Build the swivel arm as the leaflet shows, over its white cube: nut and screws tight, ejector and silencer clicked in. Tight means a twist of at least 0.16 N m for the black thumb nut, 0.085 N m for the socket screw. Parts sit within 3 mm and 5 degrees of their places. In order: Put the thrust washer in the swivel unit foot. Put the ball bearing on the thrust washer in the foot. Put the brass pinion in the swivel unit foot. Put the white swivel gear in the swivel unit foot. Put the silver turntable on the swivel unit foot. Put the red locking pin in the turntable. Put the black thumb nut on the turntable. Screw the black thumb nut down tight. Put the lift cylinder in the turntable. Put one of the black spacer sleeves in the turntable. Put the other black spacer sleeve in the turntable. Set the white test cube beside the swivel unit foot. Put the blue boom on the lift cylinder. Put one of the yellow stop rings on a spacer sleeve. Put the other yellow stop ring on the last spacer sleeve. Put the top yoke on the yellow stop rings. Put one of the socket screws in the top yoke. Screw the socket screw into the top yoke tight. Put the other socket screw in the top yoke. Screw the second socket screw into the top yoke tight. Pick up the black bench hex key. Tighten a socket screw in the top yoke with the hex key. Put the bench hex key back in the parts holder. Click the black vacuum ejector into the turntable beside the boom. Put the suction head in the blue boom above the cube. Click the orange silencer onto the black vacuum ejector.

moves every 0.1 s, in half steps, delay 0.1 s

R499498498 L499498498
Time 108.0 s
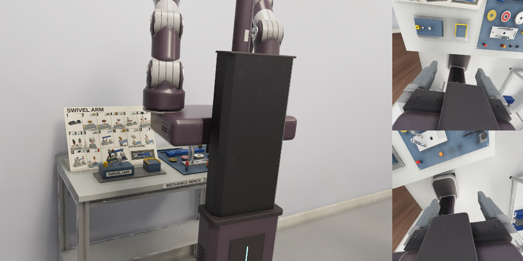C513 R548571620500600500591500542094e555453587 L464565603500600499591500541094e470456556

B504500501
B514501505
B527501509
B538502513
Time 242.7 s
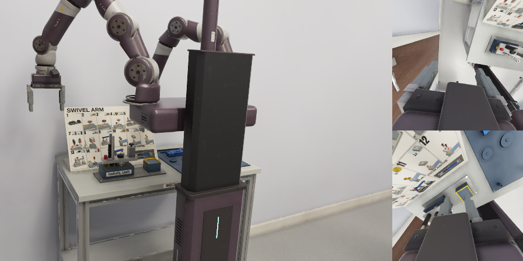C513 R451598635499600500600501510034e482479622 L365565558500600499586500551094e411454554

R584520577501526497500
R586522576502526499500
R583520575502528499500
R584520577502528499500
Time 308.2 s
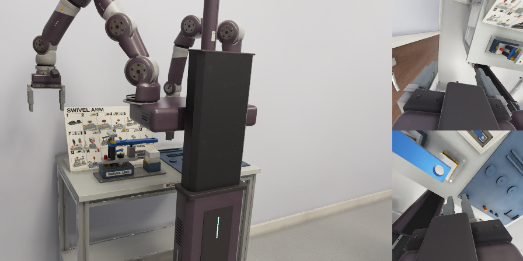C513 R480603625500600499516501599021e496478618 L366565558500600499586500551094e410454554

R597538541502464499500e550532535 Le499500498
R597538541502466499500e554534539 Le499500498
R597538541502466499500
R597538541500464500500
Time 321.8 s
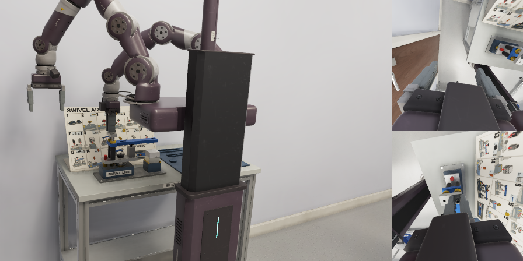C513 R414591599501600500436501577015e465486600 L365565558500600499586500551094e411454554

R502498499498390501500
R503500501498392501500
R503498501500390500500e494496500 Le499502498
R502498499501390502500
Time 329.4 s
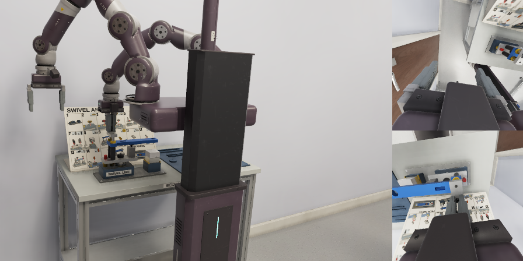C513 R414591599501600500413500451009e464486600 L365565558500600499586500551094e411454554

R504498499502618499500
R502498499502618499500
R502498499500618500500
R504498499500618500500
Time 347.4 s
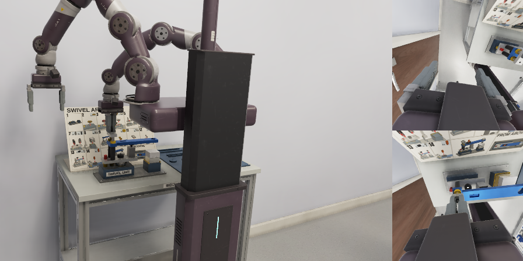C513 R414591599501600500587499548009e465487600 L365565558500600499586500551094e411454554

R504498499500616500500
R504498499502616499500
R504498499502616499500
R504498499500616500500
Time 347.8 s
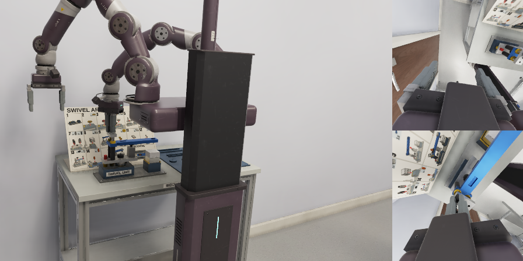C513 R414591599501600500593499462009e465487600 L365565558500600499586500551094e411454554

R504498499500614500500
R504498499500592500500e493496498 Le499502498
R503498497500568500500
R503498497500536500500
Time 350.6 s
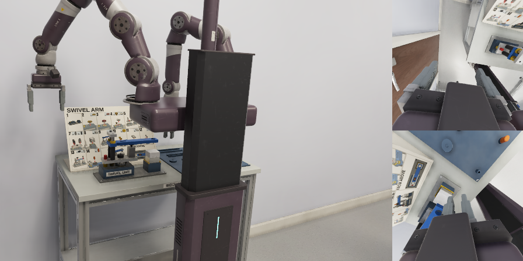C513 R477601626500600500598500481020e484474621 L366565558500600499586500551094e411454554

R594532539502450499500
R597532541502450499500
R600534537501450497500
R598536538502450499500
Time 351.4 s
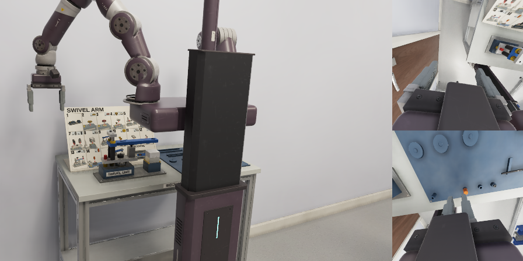C513 R517616643499600499584501555020e512489654 L366565558500600499586500551094e411454554

R598536538501450497500
R596536539501452497500
R583538533501458497500
R564540526501466497500
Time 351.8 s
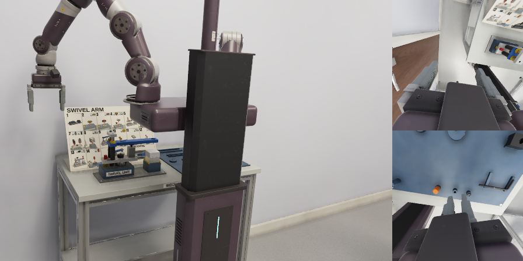C513 R539625652499600499555501583020e542499663 L366564558500600499586500551094e411454554

R538530517503482497500
R513516506
hold
R500502500500500500500
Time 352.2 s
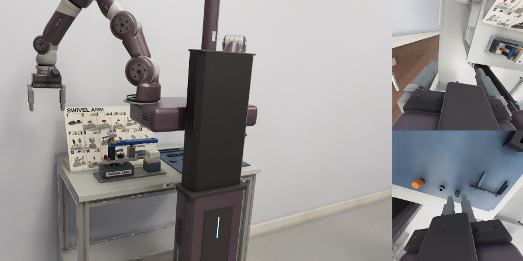C513 R544630655500600500548500588020e547503664 L366565558500600499586500551094e411454554

R500500500
hold
R502500499
R501510497
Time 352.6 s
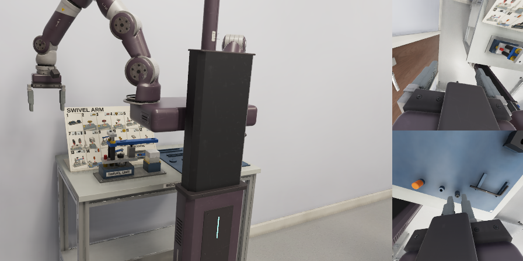C513 R544630655500600500548500588020e547504664 L366565558500600499586500551094e411454554

R499518498
R499522498
R500522500
R502512499
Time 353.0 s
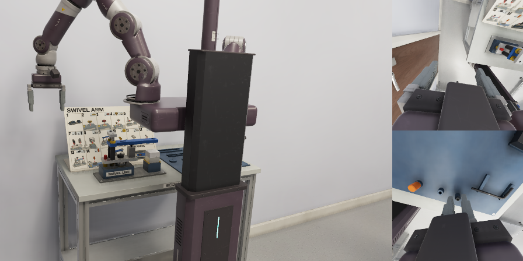C513 R544634654500600500548501588020e547507664 L366565558500600499586500551094e411454554

hold
hold
R499498498500500500480
R500500500
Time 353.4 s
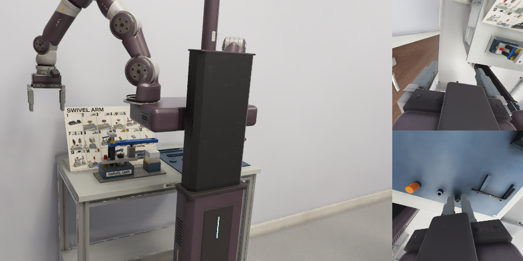C513 R544635655500600500548500588020e547509665 L366565558500600499586500551094e411454554

hold
hold
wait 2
R502466499
R496434495502498499500
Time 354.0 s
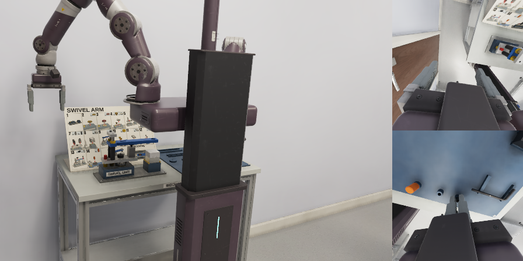C513 R544635655500600499548501588009e547506664 L366565558500600499586500551094e411454554

R466434482500482500500
R436450467498464501500
R418458459500454500500
R410462455500450500500
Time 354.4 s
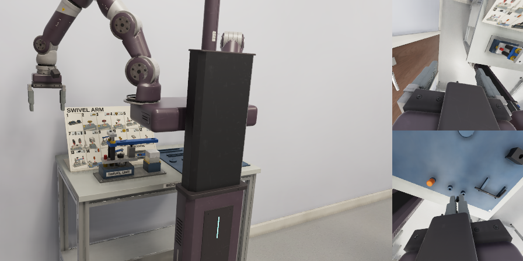C513 R535621650501600500532499595009e532494661 L366564558500600499586501551094e411454554

R408464454499448503500
R410464453497448503500
R412464452497450503500
R410464453499450503500
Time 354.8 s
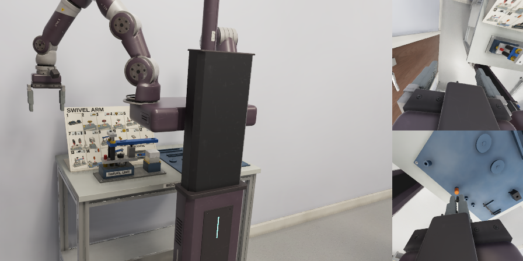C513 R517614642501600501499499600009e512489654 L365565558500600499586501551094e411454554

R410464453499448503500
R412464454497448503500
R412462454496448501500
R411462457498448501500
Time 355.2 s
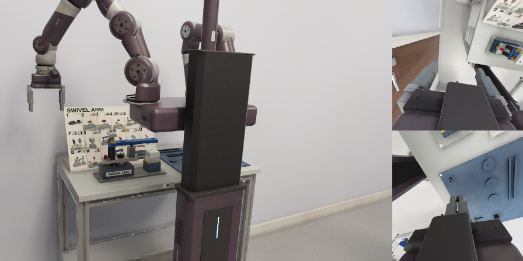C513 R495606630501600501457500590009e490478631 L365565558500600499586500551094e411454554

R409464457498448501500e461464431 Le500500500
R409464457496448501500e470470438
R409464457498448501500e487474439
R409462457500448500500
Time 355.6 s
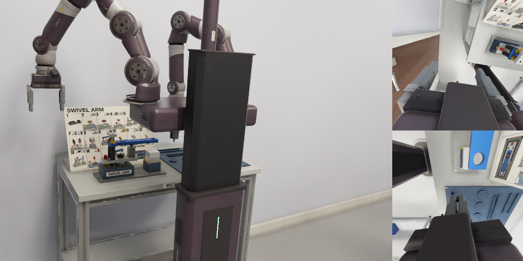C513 R475598620501600500426501568009e483471616 L365565558500600499586500551094e411454554

R408466456501448502500
R410470453498448501500
R407472452498446501500
R405474452498446501500
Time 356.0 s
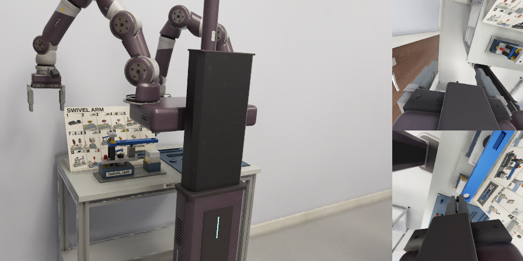C513 R458592612501600501408501539009e481469608 L366565558500600499586500551094e411454554

R405476452498446501500
R406476454497448503500
R406474454499448503500
R410476455499448503500
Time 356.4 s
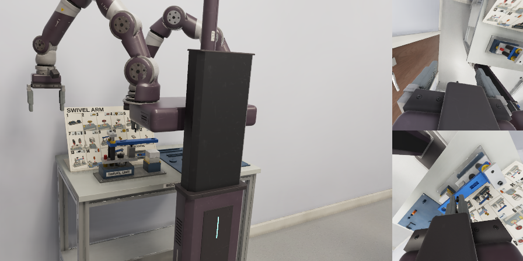C513 R434586601501600500400501495009e474473599 L365565558500600499586500551094e411454554

R418486459499452503500
R433500466501462502500
R464510481501478502500
R489514493
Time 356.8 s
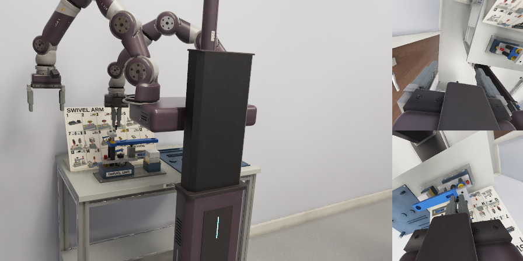C513 R419584593501600501406501466009e469478596 L365565558500600499586500551094e411454554

hold
R504502501
hold
hold
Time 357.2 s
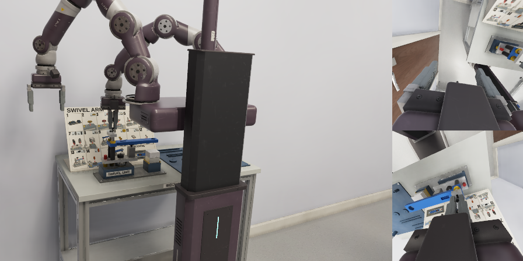C513 R418586592500600501407500463009e468480595 L366565558500600499586500551094e411454554

R504502499
R504506501
R504508501
R504508501
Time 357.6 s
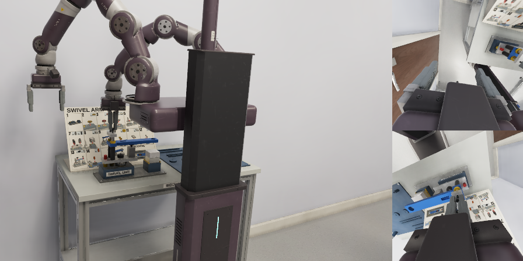C513 R418587592500600501407500463009e468481595 L365565558500600499586500551094e411454554

hold
R502500499
hold
hold
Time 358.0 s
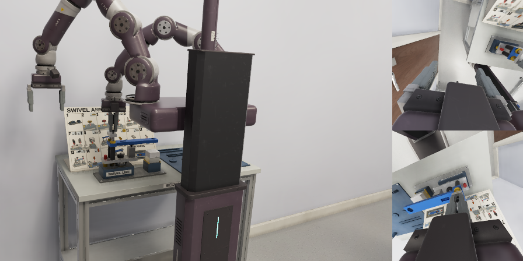C513 R418588592500600501407500463009e467482595 L365565558500600499586500551094e411454554

R502504499
R502510499
R504508499
R504502501500504500500
R502500499500524500500
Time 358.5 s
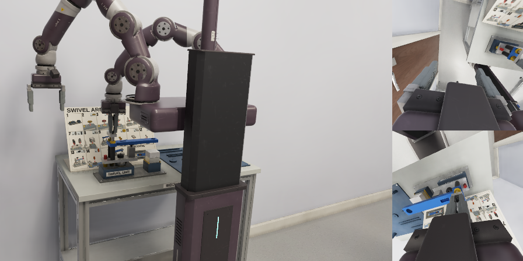C513 R418590592500600501407500463009e467483595 L366565558500600499586500551094e411454554

R502500499500548500500
R504500499500580500500
R504500499498604501500
R502500499498612501500
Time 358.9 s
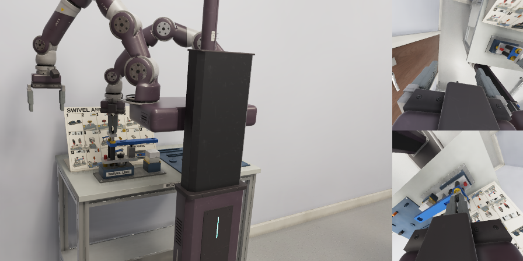C513 R418590592500600501400500509009e467483595 L366565558500600499586500551094e411454554

R502500499500616500500
R502500499501616502500
R502500499501616502500
R502500499500616500500
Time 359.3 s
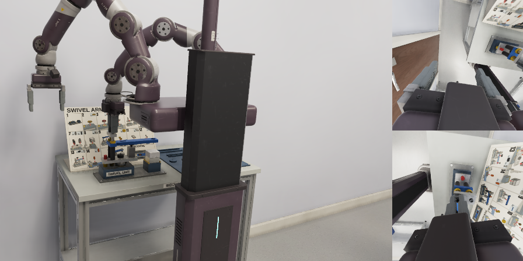C513 R418590592500600500443500582009e467483595 L366565558500600499586500551094e411454554

R502500499500616500500
R503500501501616502500
R503500501501616502500
R502500499501616502500
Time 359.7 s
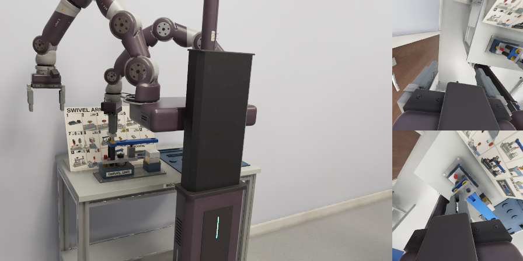C513 R418590592500600500526499596009e467483595 L366565558500600499586500551094e411454554

R502500499501616502500
R503500501499616503500
R503500501499616503500
R502500499500616500500
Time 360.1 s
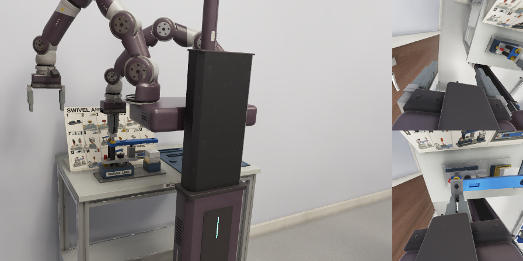C513 R418590592500600500591500540009e467483595 L366565558500600499586500551094e411454554

R502500499500614500500
R503498501501614502500
R503498501501616502500
R502500499501616502500
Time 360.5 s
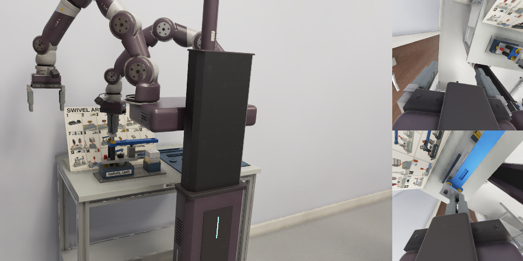C513 R418590592500600500590500456009e467483596 L366565558500600499586500551094e411454554

R502500499501612502500
R504498501501592502500
R503498501501566502500
R502498499500536500500
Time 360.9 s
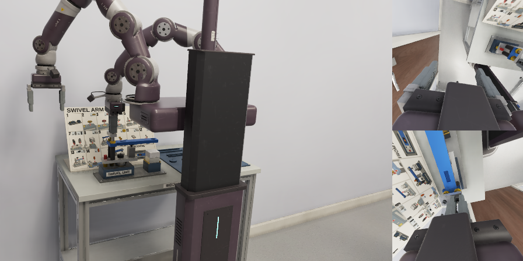C513 R418590592500600500535500406009e467483596 L365565558500600499586500551094e411454554

R502498499502512499500
hold
hold
R504498499500476500514
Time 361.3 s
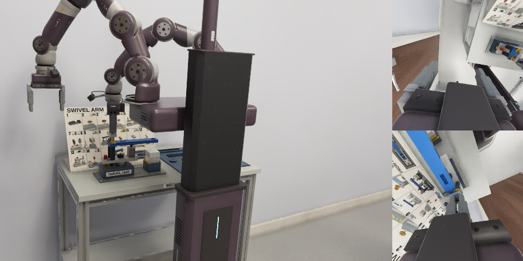C513 R418590592500600500525500403009e467483595 L365565558500600499586500551094e411454554

R504498499500450500506
R504500499500424500500
R504500499500402500500
R503498501500392500500
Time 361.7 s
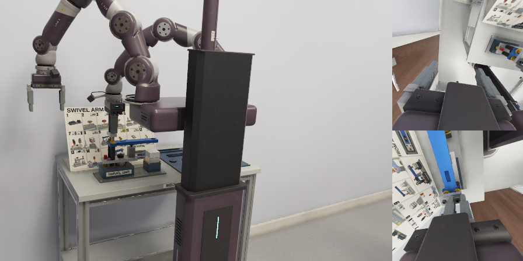C513 R418590592500600500557500418015e467483595 L366565558500600499586500551094e411454554

R503498501500390500500
R502498499500392500500
R504498499500390500500
R504498499499390498500
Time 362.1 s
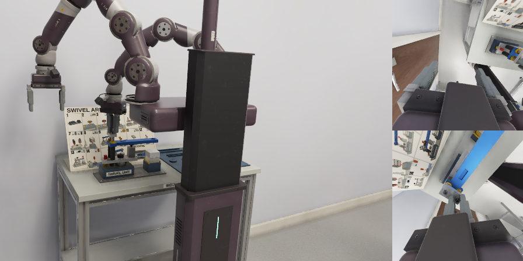C513 R418590592500600500599500486015e467483595 L366565558500600499586500551094e411454554

R503500501499390498500
R503500501500390500500
R502498499500392500500
R504498499500392500500
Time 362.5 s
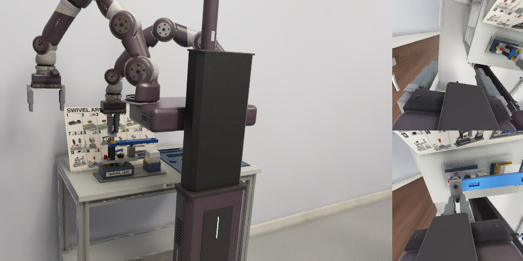C513 R418590592500600500570500572015e467483595 L365565558500600499586500551094e411454554

R504498499500390500500
R502498499500390500500
R502498499500390500500
R504498501502392499500
